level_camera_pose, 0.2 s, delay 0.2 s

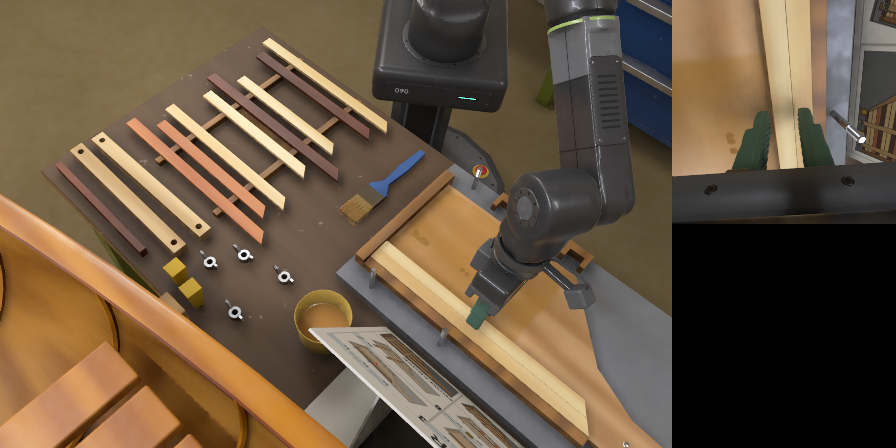R 218 789 345, -15 97 -16, -68 -22 -70, 24. Base. Camera 846, 2 85 53, 100 -2 0
R554697336485597484432478430024 B500500500

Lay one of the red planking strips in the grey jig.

R553693337485597484432478430024
